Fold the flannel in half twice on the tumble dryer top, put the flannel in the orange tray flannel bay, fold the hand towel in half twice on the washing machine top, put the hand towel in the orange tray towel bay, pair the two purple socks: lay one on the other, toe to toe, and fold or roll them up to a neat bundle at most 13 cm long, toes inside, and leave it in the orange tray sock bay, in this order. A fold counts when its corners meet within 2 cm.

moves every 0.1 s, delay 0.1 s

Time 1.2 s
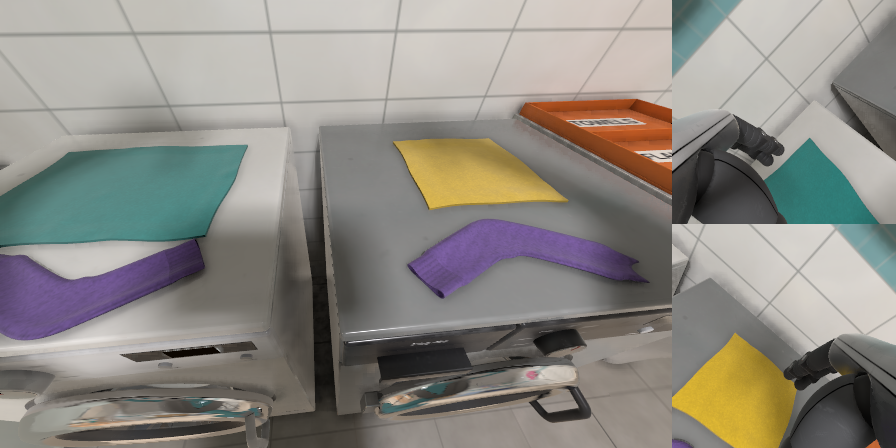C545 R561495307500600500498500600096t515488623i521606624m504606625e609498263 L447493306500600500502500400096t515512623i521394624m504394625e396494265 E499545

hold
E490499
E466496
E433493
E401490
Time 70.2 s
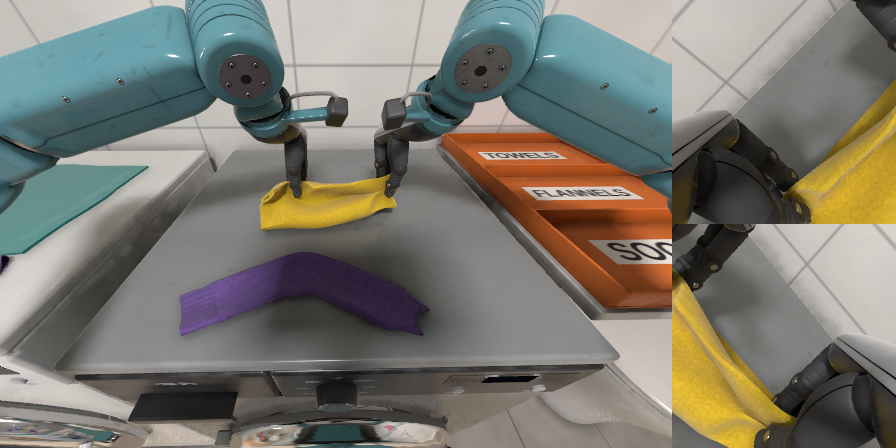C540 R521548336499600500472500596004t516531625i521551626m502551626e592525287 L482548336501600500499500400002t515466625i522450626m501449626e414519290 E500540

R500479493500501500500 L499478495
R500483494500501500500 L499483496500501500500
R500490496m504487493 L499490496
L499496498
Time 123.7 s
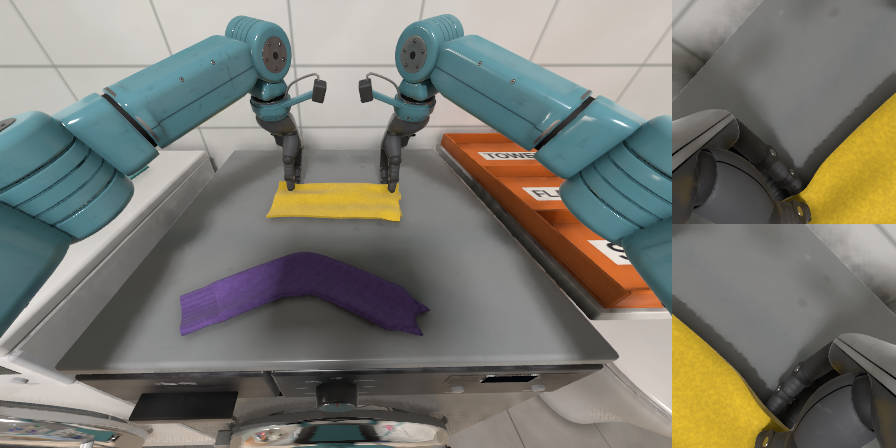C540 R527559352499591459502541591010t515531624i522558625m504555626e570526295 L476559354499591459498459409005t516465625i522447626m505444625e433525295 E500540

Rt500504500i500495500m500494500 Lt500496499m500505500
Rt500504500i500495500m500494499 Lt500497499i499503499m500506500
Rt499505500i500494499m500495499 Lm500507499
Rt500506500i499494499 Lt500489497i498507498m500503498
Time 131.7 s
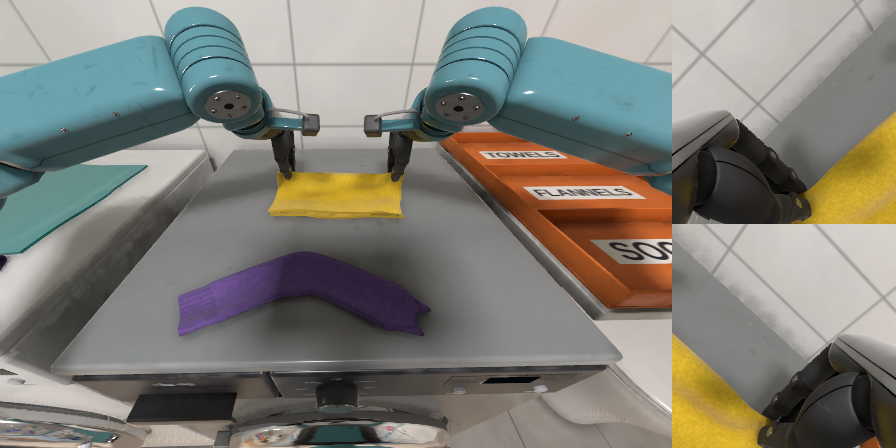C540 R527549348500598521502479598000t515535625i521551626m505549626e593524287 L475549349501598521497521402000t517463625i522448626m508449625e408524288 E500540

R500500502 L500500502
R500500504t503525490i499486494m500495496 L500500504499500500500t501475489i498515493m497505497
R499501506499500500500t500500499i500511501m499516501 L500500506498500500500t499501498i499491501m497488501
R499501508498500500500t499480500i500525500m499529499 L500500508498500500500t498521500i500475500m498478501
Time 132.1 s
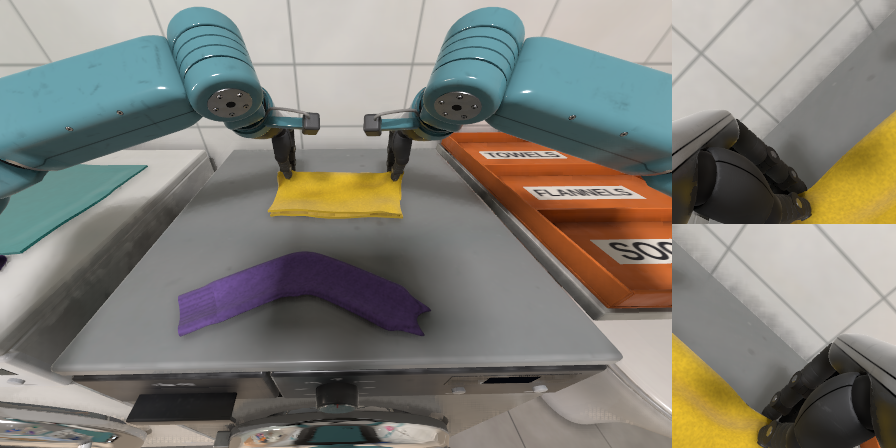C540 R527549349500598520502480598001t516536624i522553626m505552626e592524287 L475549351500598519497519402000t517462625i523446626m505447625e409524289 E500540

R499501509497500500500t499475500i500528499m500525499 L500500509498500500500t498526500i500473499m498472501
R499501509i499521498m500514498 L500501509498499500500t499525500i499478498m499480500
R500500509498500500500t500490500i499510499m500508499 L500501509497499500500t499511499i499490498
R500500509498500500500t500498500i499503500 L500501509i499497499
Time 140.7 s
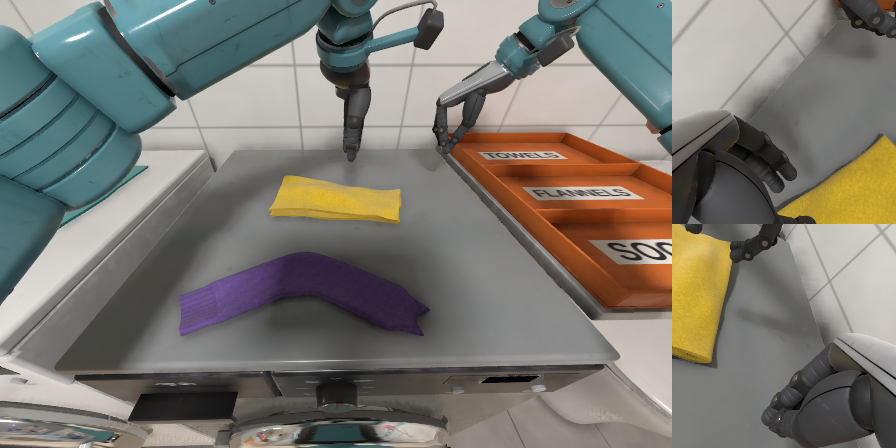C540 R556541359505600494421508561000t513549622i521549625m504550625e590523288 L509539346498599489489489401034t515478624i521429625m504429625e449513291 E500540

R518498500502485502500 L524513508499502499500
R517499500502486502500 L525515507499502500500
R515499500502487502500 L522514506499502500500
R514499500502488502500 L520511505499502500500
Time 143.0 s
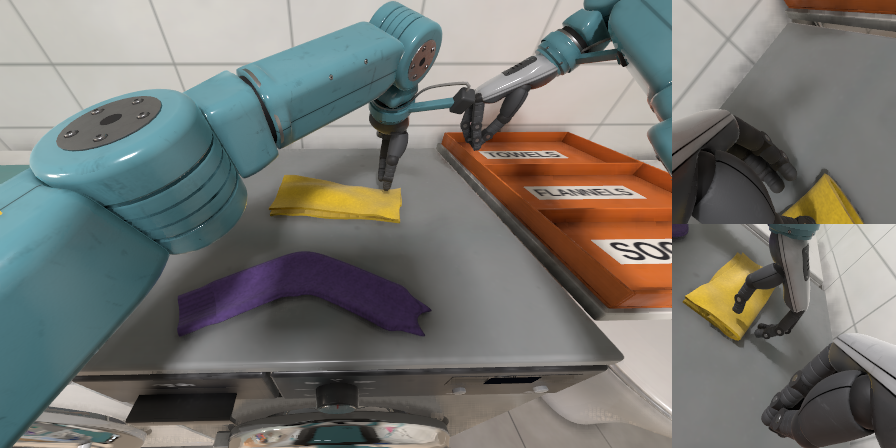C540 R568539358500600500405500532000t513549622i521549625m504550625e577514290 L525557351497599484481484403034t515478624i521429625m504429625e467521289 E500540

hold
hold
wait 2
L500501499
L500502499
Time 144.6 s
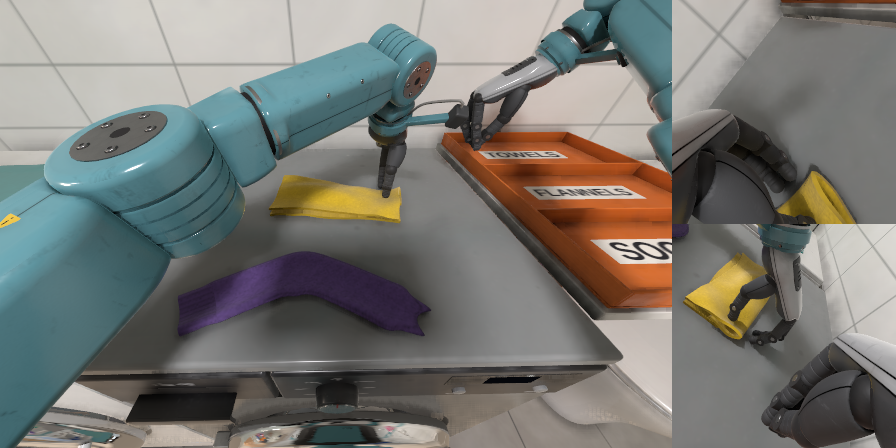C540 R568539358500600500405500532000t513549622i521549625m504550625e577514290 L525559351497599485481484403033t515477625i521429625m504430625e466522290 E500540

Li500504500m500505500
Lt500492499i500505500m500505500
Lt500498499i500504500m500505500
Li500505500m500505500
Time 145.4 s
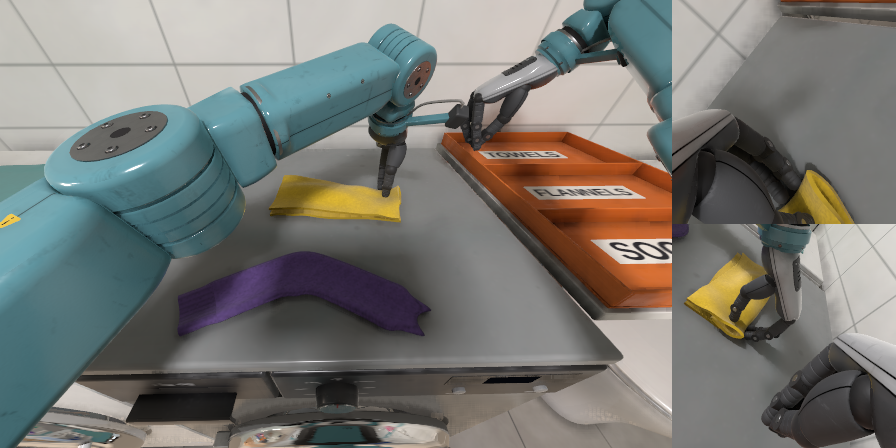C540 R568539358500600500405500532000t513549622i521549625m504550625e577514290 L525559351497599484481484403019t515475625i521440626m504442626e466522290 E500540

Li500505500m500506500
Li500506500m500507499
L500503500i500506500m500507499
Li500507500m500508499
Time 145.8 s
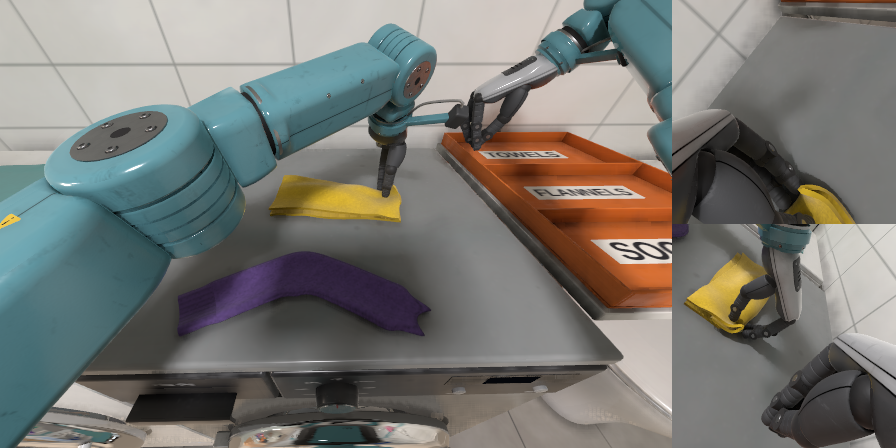C540 R568539358500600500405500532000t513549622i521549625m504550625e577514290 L525559351497599484481484403016t515477625i521444626m504447627e466522290 E500540

Li500508499
L500502500t501493499i499505498m500503498
Lt501488498i499507497m501505497
L500503500t501484497i499508497m501505497
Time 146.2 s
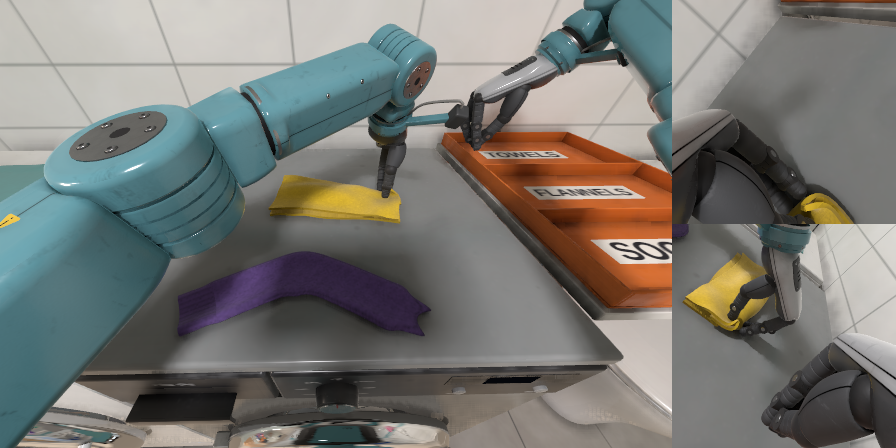C540 R568539358500600500405500532000t513549622i521549625m504550625e577514290 L525559351497599484481484403012t514477625i521449625m504450626e466522290 E500540

Lt501484497
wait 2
L499502501
Lm500504498
hold
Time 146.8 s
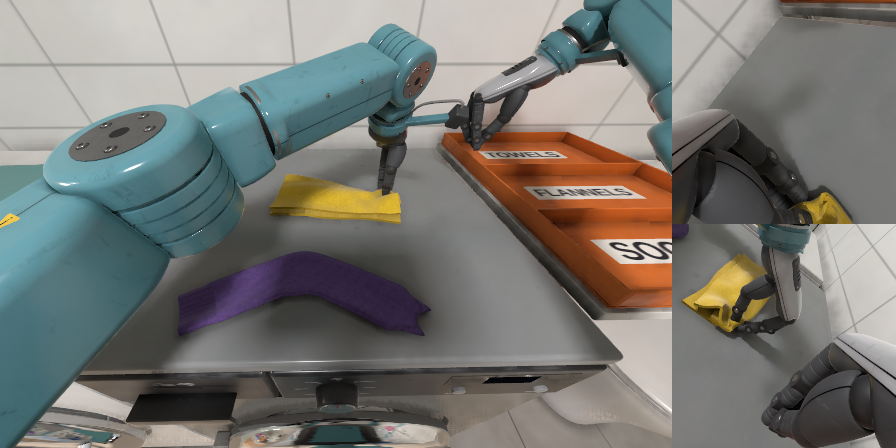C540 R568539358500600500405500532000t513549622i521549625m504550625e577514290 L525559351497599484480484403004t514471624i521454624m504451626e465522290 E500540

Lt502489498
Li499504499m500505498
hold
Lt501488497
Lt502479494i499510496m501508496
Lt504468488i498517491m501511494
Lt505464485i498519490m501513493
hold
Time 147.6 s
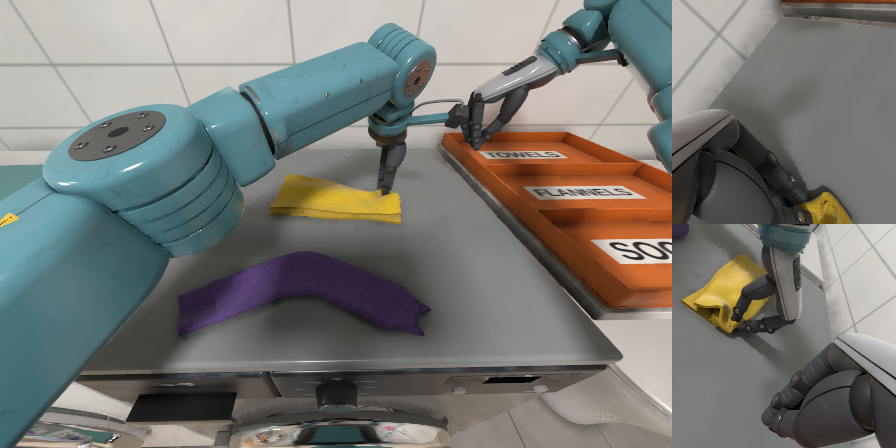C540 R568539358500600500405500532000t513549622i521549625m504550625e577514290 L525559351497599484480484403002t515471625i521455624m506453626e465522290 E500540

Li497519489
Lt504463484i497519489
Lm500512492
hold
hold
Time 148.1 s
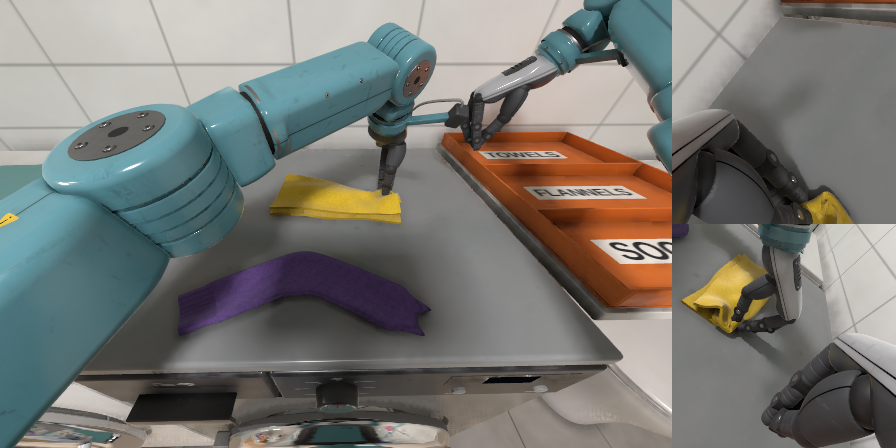C540 R568539358500600500405500532000t513549622i521549625m504550625e577514290 L525559351497599484480484403001t515470624i521455624m504453626e465522290 E500540

hold
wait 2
Re495497500 L500500500501500500500
L500498500502500500500
L499495499504500499500
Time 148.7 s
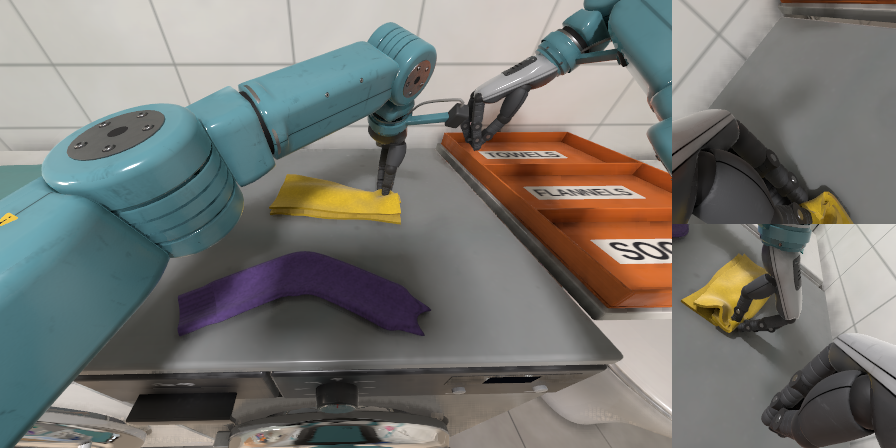C540 R568539358500600500405500532000t513549622i521549625m504550625e576514290 L525559351497599485480485403001t515470624i521455624m504453626e464522290 E500540

L499491498505500499500
L499488496505500499500
L500487495505500499500
L499486495505500499500
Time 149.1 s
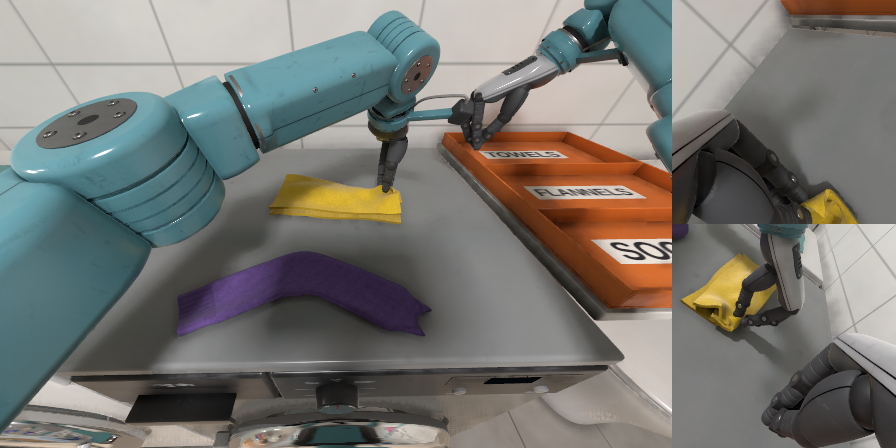C540 R568539358500600500405500532000t513549622i521549625m504550625e576514290 L524555350498600492480492402001t515470624i521454624m504453626e459519291 E500540

L498486494504500499500
L498486493503500499500
L499486493503500499500
L499489494
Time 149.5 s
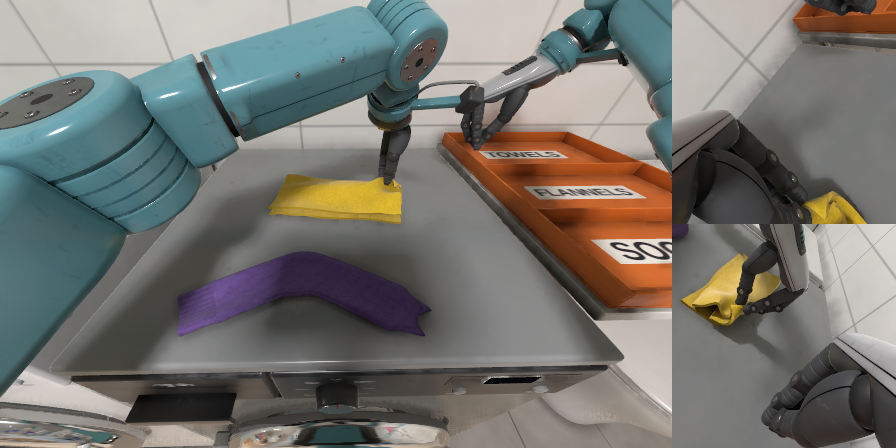C540 R568539358500600500405500532000t513549622i521549625m504550625e576514290 L524549347500600498480498402001t515469624i521454624m504453626e455516291 E500540

L500493495501500500500
hold
L500499499
hold
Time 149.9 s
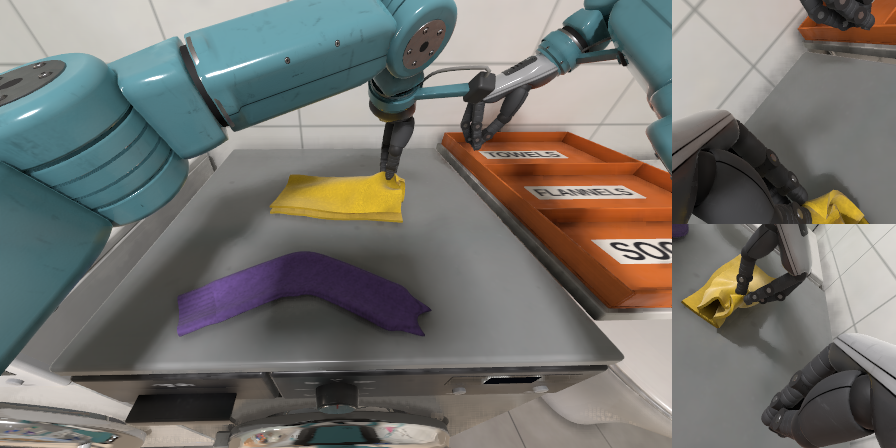C540 R568539358500600500405500532000t513549622i521549625m504550625e576514290 L524546346500600500480500402001t515469624i521454624m504453626e454515291 E500540

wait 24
L500499502501500500500
L500499503502500500500
L501499504504500499500
L501499505505500499500
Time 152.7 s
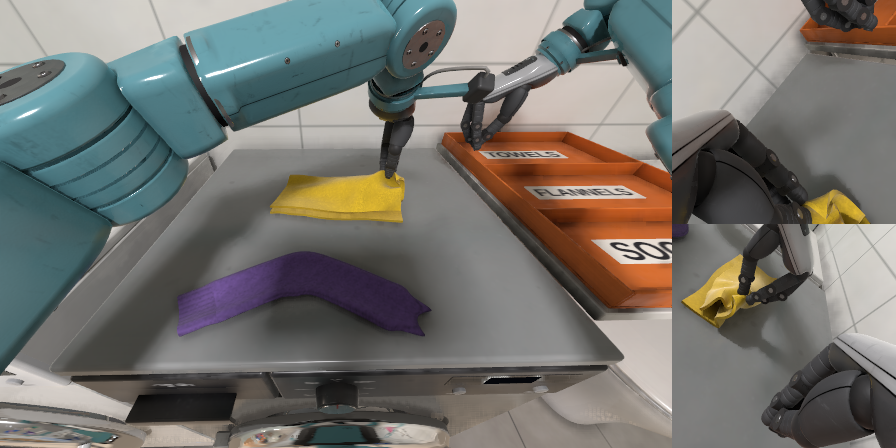C540 R568539358500600500405500532000t513549622i521549625m504550625e576514290 L524546347500600503480503402001t515469624i521454624m504453626e454515291 E500540

L500499506505500499500
L501499506504500499500
L501501506504500499500
L501503505505500499500
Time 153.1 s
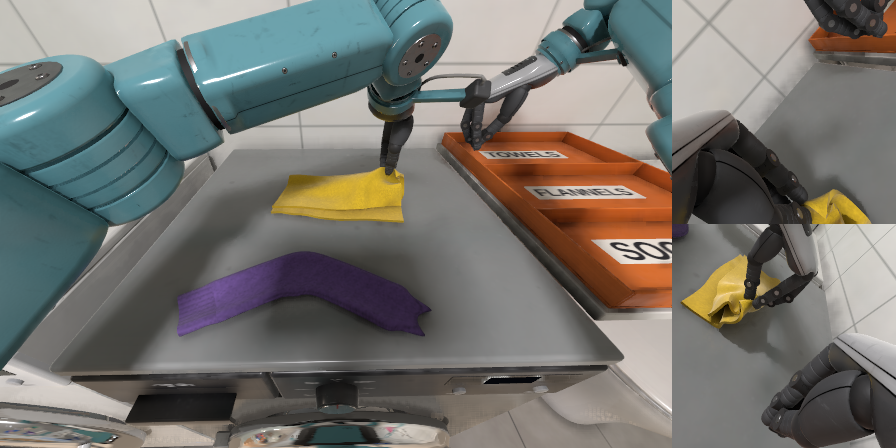C540 R568539358500600500405500532000t513549622i521549625m504550625e576514290 L524546350502600509480509402001t515469624i521454624m504453626e453516291 E500540

L500504505505500499500
L500504505505500499500e496499501
L500505504504500499500
L501504502503500499500
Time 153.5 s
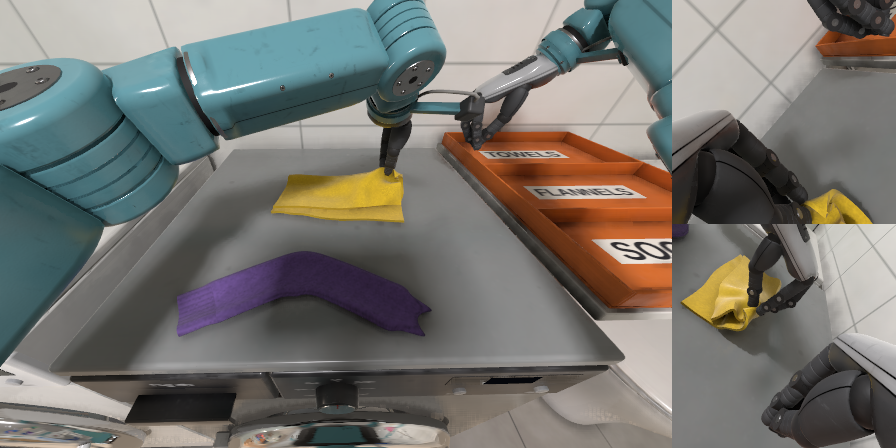C540 R568539358500600500405500532000t513549622i521549625m504550625e576514290 L524547352503599516480516403001t515469624i521454624m504453626e451516292 E500540

hold
L500500500
hold
hold
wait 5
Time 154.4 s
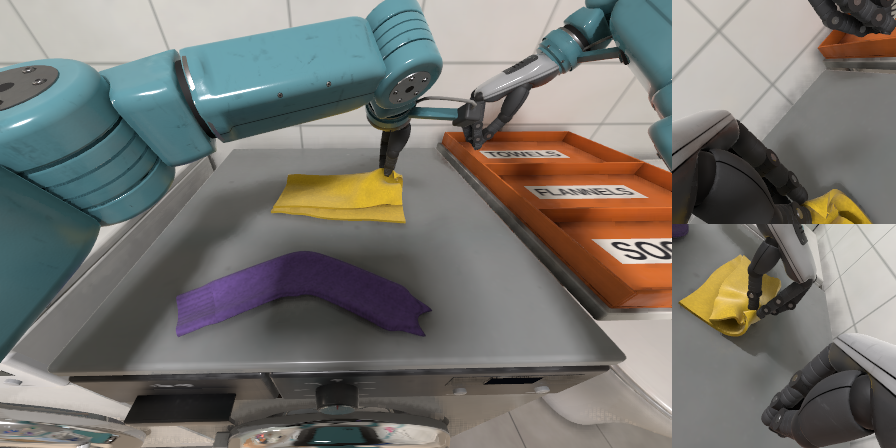C540 R568539358500600500405500532000t513549622i521549625m504550625e576514290 L524547352504598517481518403001t515469624i521454624m504453626e451516292 E500540

L500497499
L500494497499500501500
L499492494498500501500
L499491491497500501500
L498490489497499501500
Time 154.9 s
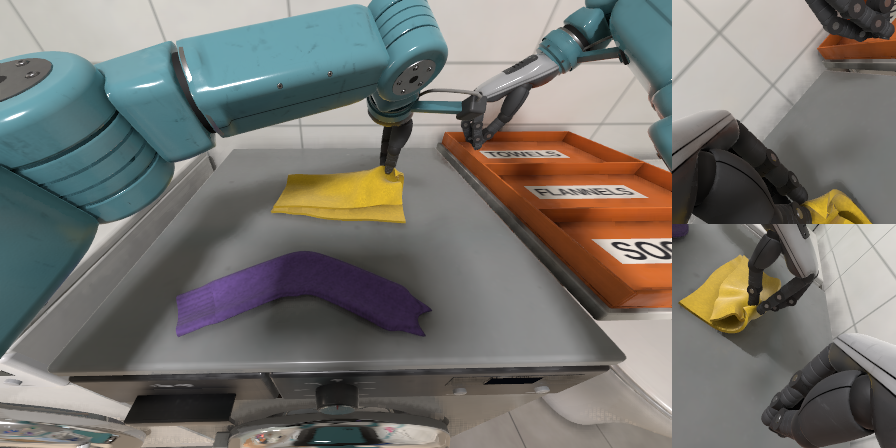C540 R568539358500600500405500532000t513549622i521549625m504550625e576514290 L524545350503599515481516403001t515469624i521454624m504453626e451514291 E500540

L499491488497499500500
L498492487497500500500
L497494487497500501500e496489496
Re497497500 L498496486497500501500e496486495
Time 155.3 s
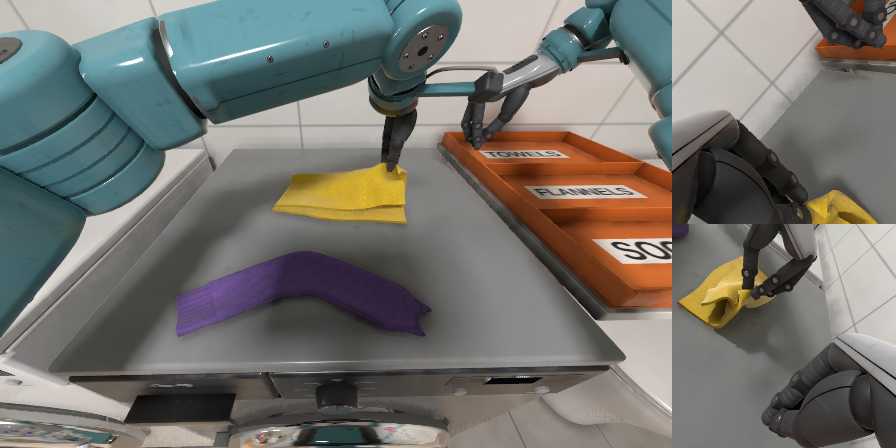C540 R568539358500600500405500532000t513549622i521549625m504550625e576514290 L523541345502599511481511402001t515469624i521454624m504453626e450511290 E500540

L500498485
L499499488
L499500493499500500500
L500500496
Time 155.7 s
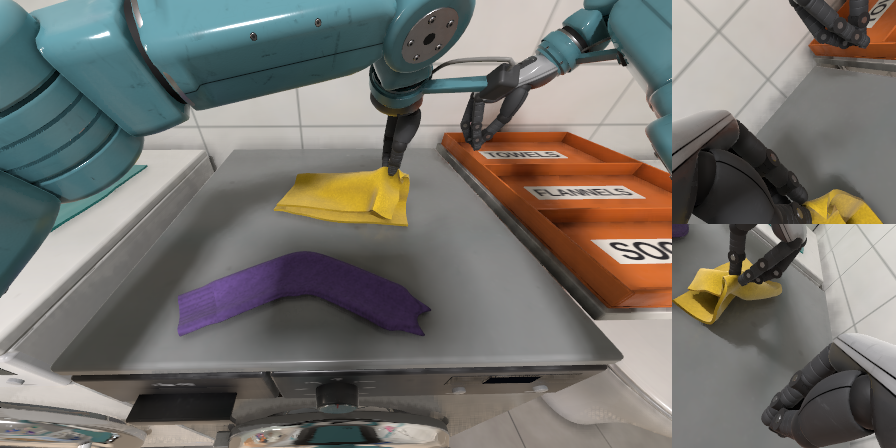C540 R568539358500600500405500532000t513549622i521549625m504550625e576514290 L523541339502600509481509402001t515469624i521454624m504453626e448509289 E500540

hold
hold
hold
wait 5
L501500501499500500500
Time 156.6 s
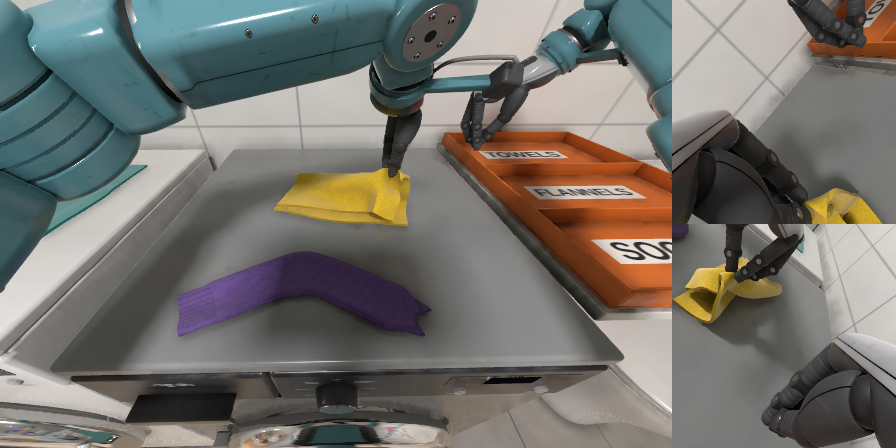C540 R568539358500600500405500532000t513549622i521549625m504550625e576514290 L523541339502600508481508402001t515469624i521454624m504453626e448509289 E500540

L501500502
L502500503498499501500
L502500504497499501500
L502501505497499501500
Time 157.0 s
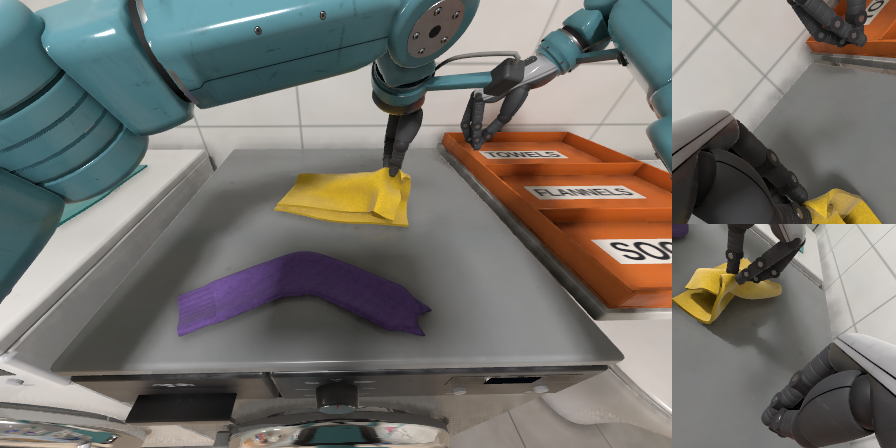C540 R568539358500600500405500532000t513549622i521549625m504550625e576514290 L524541340501600505482505402001t515469624i521454624m504453626e451509289 E500540

L502503505497499500500
L502504505497499500500
L503504506496499501500
L503505506496498501500
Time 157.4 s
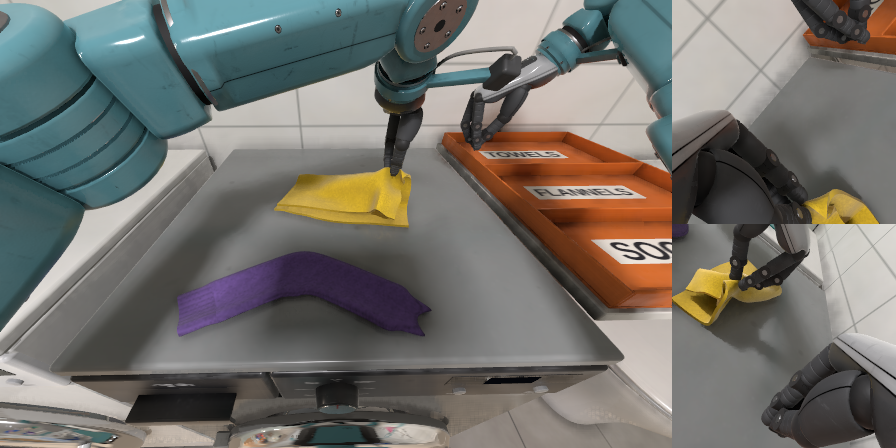C540 R568539358500600500405500532000t513549622i521549625m504550625e576514290 L525542342500600500483500401001t515469624i521454624m504453626e455511289 E500540

L502506505497497501500
L501507505498498500500
L501507504498499500500
L500506504498499500500
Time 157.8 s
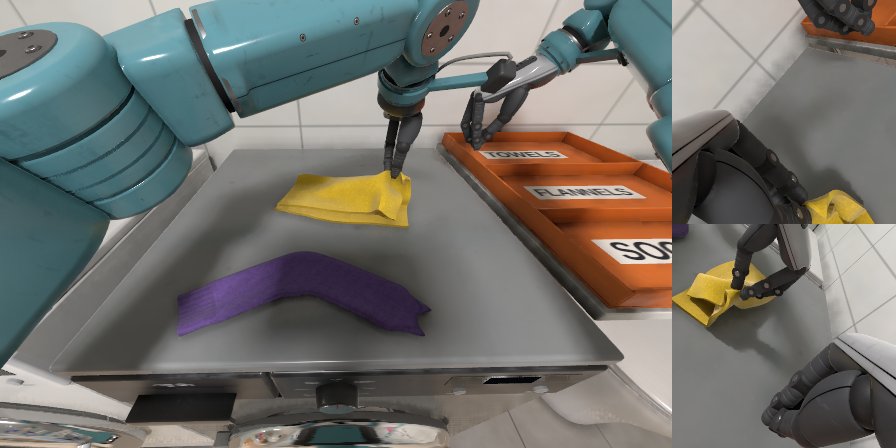C540 R568539358500600500405500532000t513549622i521549625m504550625e576514290 L525545344499600496486496401001t515469624i521454624m504453626e458512289 E500540

L500505503
hold
hold
L500500500500499500500
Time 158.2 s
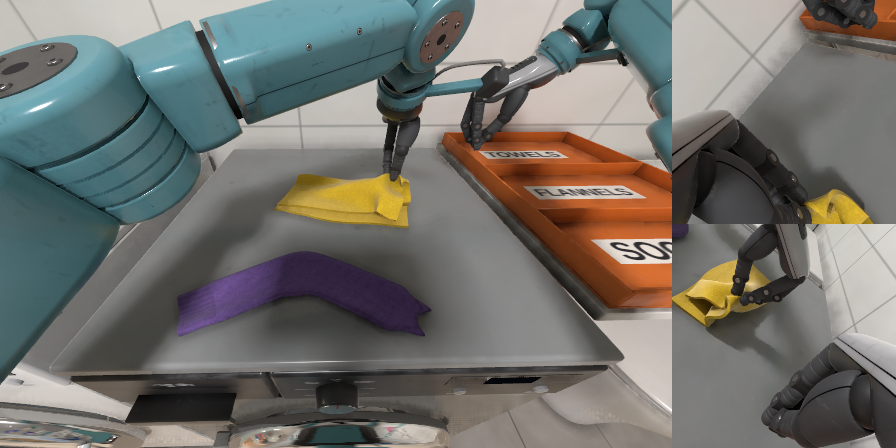C540 R568539358500600500405500532000t513549622i521549625m504550625e576514290 L525546345499600495487495401001t515469624i521454624m504453626e459513289 E500540

hold
hold
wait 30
R498500500501500501500t504511495i499491496m500496498e520513500 L500499501499501500500
R496500497501500503500t503495499i500506500m500508500 L500498502499501499500
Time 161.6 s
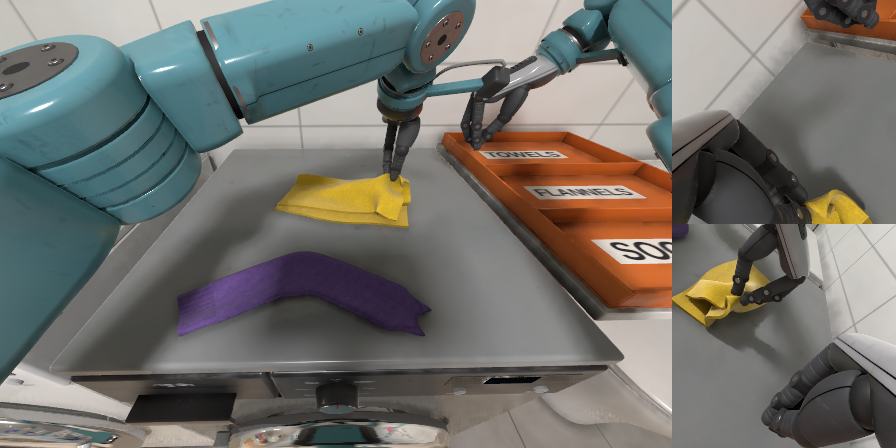C540 R568539358500600500405500531000t513549622i521549625m504550625e579516290 L525546345499600495487495401001t515469624i521454624m504453626e459513289 E500540

R496501492502501505500t503483502i501518501m500514501e545531492 L500498503499501497500
R492502489503501507500t503476503i501521501m500519501 L498499505499502496500e494501503
R489504486503501510500t502475503i500517500m500514500 L497499508499502495500
R488502484503501511500t500483501i500510500m500511500 L498498508499502495500
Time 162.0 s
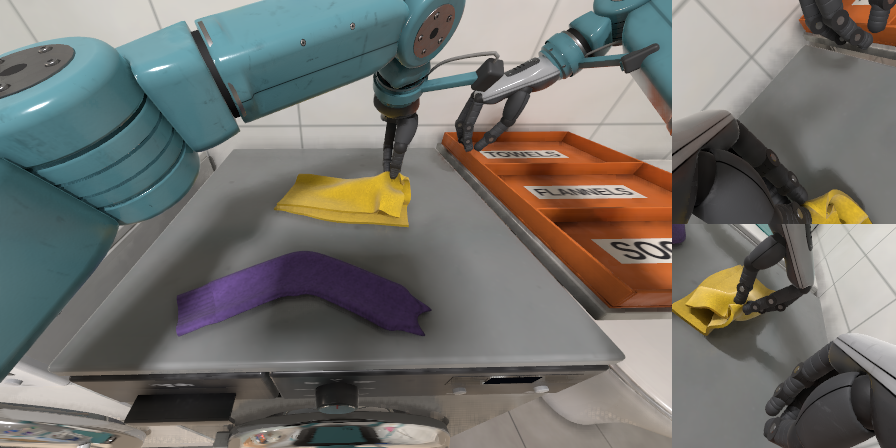C540 R564539355493600504406492532018t515533624i522567626m504565626e596528285 L525545346503600493485494401001t515469624i521454624m504453626e457513289 E500540

R488504484503501511500 L499500507498502495500
R487505486503501511500t500496500m500504500 L499500507498503495500
R488505486503500511500e517527488 L498500506498502494500
R489505485504500511500 L499500506498501494500
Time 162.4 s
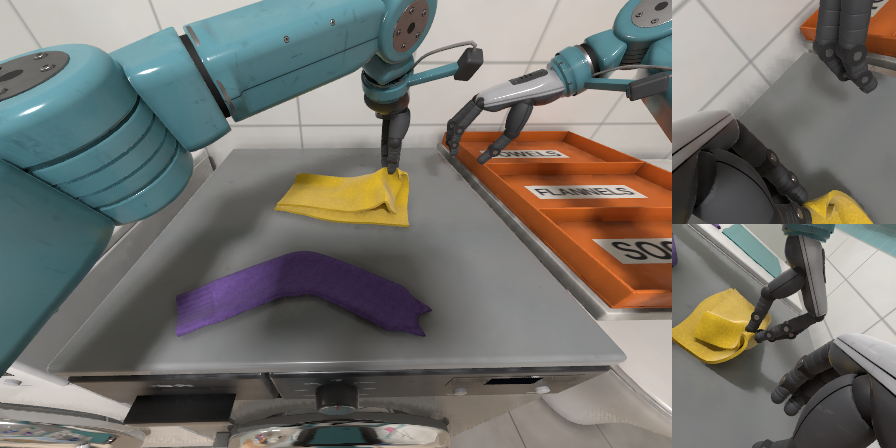C540 R558541348478597509409476533037t515521624i522573626m504573625e606539280 L525545349511599490481492402001t515469624i521454624m504453625e455515290 E500540

R489507486504500511500 L500501506497501495500
R489508486503501511500 L501501505497501495500
R500499500500500500500 L501501499501500501500
hold
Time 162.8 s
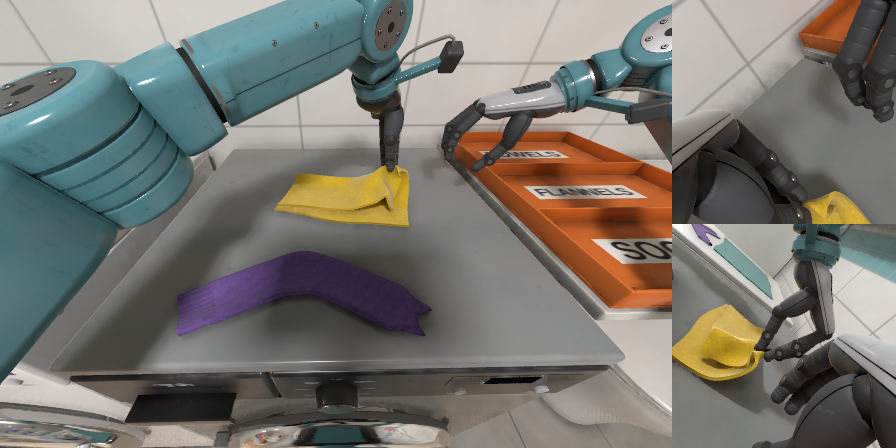C540 R556542346471595511411469532037t515521624i522573626m504573625e608542279 L525545351518598487479490403001t515469624i521454624m504453625e455516291 E500540

hold
L499500500
hold
hold
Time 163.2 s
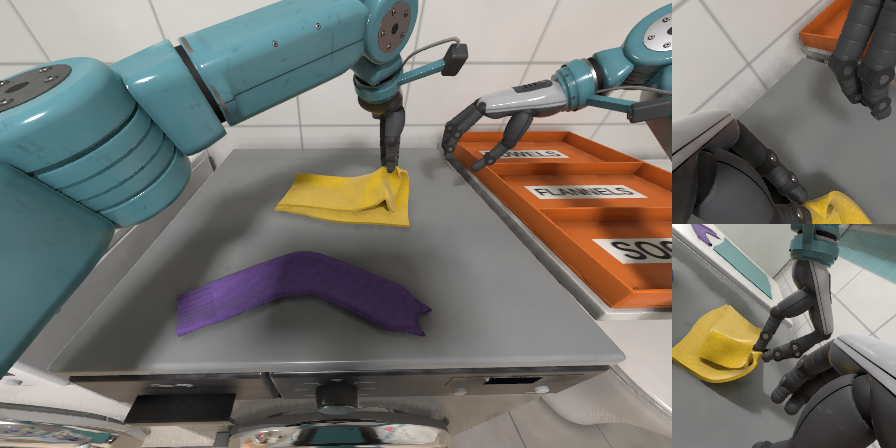C540 R556541346472595512411469532037t515521624i522573626m504573625e608542279 L525545350515598489480492402001t515469624i521454624m504453625e454516291 E500540

hold
R500501501 L500501501
Re500498498 Le502498499
Re500496496 Le502496497
R500501499e499494495 Le502494496
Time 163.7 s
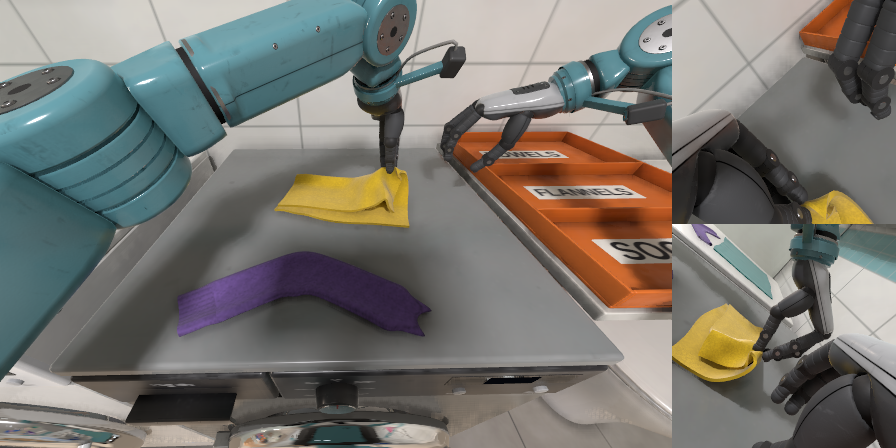C540 R556543347472595512411469532037t515521624i522573626m504573625e608542279 L525547351515598489480492402001t515469624i521454624m504453625e455517291 E500540

Re499494494 L500502499e502494496
Re499491494 L500502500e502493495
Re498490494 Le502492495
Re497488493 Le503491494
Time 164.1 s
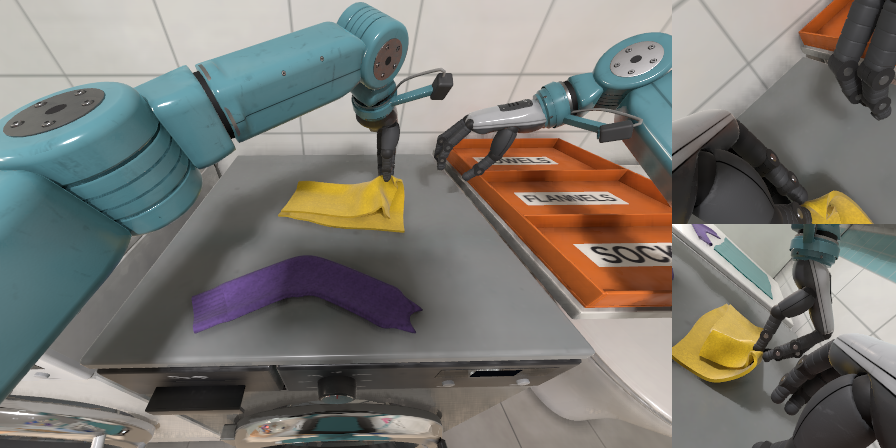C540 R556550351472595512411469532037t515521624i522573626m504573625e607546280 L524554355515598489480492402001t515469624i521454624m504453625e455520293 E500540

Re497487492 Le504491493
Re497486492 Le505491492
Re498492496 Le503495495
Re496490494 Le504492494
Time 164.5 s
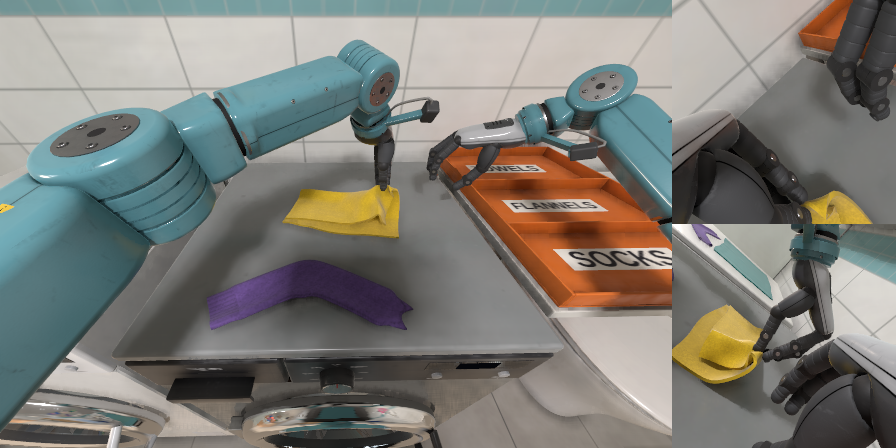C540 R556558355472595511410470532037t515521624i522573626m504573625e606548282 L525562359515598488480491403001t515469624i521454624m504453625e456525295 E500540

Re495485493 Le506488490
Re495485493 Le507490491
Re495485493 Le507490491
R500501501e494485494 L500501501e509490490
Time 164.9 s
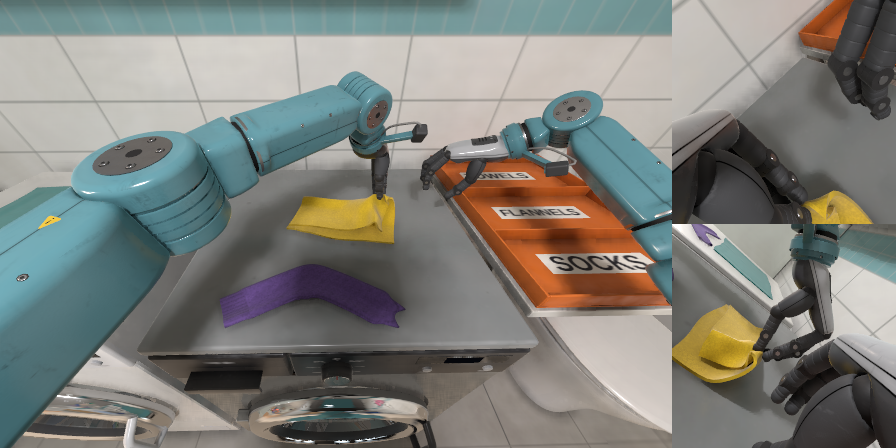C540 R556568360471595511410469532037t515521624i522573626m504573625e604552284 L525572364515598488480491402001t515469624i521454624m504453625e459530296 E500540

Re495486495 Le509491490
R500499500e496489496 L500499499e507493492
R500500500e497492497 Le505495494
R500499500
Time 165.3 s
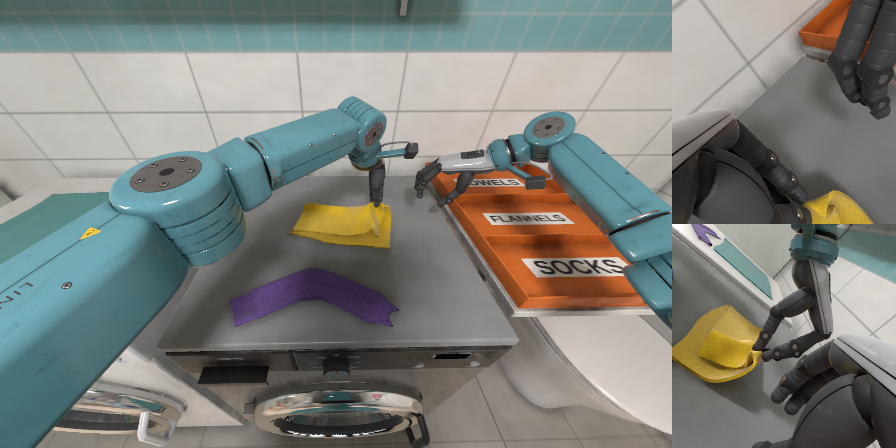C540 R556575364471595511411469532037t515521624i522573626m504573625e601555286 L524579368515598488480491402001t515469624i521454624m504453625e462535297 E500540

Re499496499 Le503497497
hold
hold
hold
